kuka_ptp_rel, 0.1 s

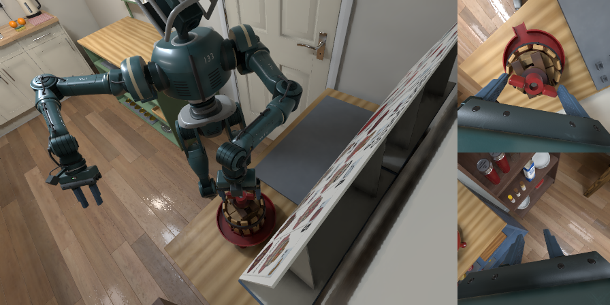R joints 40 105 -46 120 82 -53 33, 407 -469 1059, 49 -6 -87, -13 -99 0, 40. L joints 85 8 -81 64 82 -95 -143, 544 16 1026, 0 0 -100, 31 95 0, 101. Torso joints 458. Base. Camera 924 -15 1701, -64 5 -76, 26 95 -16

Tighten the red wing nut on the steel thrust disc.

L: PTP_REL {A1 -0.30, A2 -0.03, A3 0.53, A4 0.04, A5 -0.50, A6 -0.29, A7 8.13}
